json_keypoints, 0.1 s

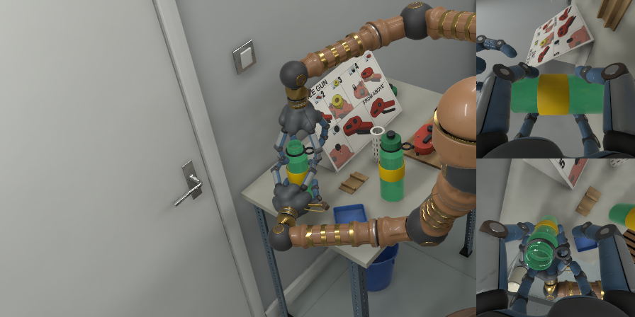R 699 39 218, 0 0 -100, -93 36 0, 109, tips 0 -69 179, 57 0 180, 0 59 179, -70 0 179. L 726 56 117, 45 -89 0, -63 -32 -71, 104, tips 0 63 178, 58 1 178, -1 -60 178, -64 -1 178. Base. Camera -222 1047 1363, 60 -48 -64, -73 -66 -19
{"right": {"points": [698.7, 39.5, 338.5, 759.4, 16.6, 218.8, 639.3, 62.4, 218.2], "thumb": [0.0, -68.9, 178.8], "index": [57.3, -0.1, 179.5], "middle": [-0.3, 59.3, 179.1], "ring": [-69.9, 0.1, 179.0]}, "left": {"points": [672.1, 163.2, 117.2, 686.5, 36.3, 73.6, 764.8, 75.4, 160.9], "thumb": [0.0, 63.3, 178.4], "index": [58.5, 1.0, 178.4], "middle": [-1.4, -60.0, 178.4], "ring": [-63.7, -0.9, 178.4]}, "base": [0.0, 0.0, 0.000]}

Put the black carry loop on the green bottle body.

{"right": {"points": [698.7, 39.5, 338.6, 760.1, 16.3, 218.9, 638.5, 62.7, 218.3], "thumb": [0.0, -65.9, 178.8], "index": [64.2, -0.1, 179.3], "middle": [-0.3, 63.3, 178.8], "ring": [-66.9, 0.1, 179.0]}, "left": {"points": [672.1, 163.0, 117.4, 691.3, 38.5, 79.2, 760.0, 72.8, 155.8], "thumb": [0.0, 51.1, 176.1], "index": [43.3, -9.9, 175.0], "middle": [9.4, -44.0, 174.4], "ring": [-47.7, 9.4, 175.3]}}
